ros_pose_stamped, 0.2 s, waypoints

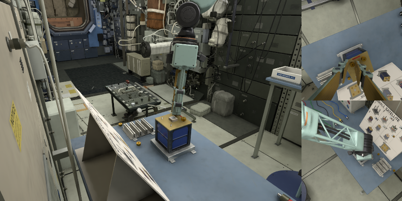R 829 -304 975, 20 13 -97, 49 84 21, 25. Camera 1262 251 1327, -45 -79 -42, -87 50 -1
pose: {position: {x: 0.8293, y: -0.3039, z: 0.9746}, orientation: {x: 0.265, y: 0.957, z: 0.089, w: 0.079}}
gripper: {position: 0.0248}

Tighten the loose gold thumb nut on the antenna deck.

pose: {position: {x: 0.8292, y: -0.3029, z: 0.9740}, orientation: {x: 0.204, y: 0.972, z: 0.082, w: 0.085}}
gripper: {position: 0.0315}
